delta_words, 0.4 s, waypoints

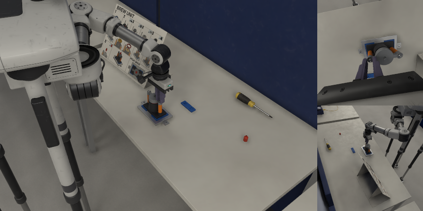R 7 876 1034, 0 100 0, -64 0 77, 15. Base. Camera 988, 0 66 75, 100 0 0

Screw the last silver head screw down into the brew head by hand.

R right 1 ccw 52 B500500500
